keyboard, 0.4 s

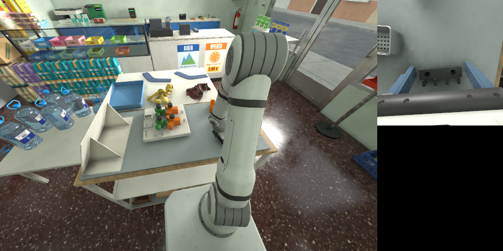R 213 646 473, 32 94 13, 39 -1 -92, 91. Base. Camera 678, 0 74 67, 100 0 0

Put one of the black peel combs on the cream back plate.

> x33
